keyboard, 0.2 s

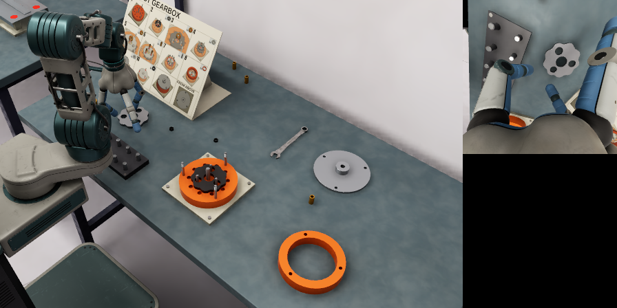R -326 1011 1167, 1 100 -1, 88 0 47, 41, tips 0 -29 158, 124 0 138, 0 31 158, -124 0 138. Base. Camera 1966, 0 72 69, 100 0 0

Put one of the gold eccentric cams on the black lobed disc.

> a32 f7 w29 e11 x9 thumb 0 2 -1 index -1 0 0 middle 0 -3 -1
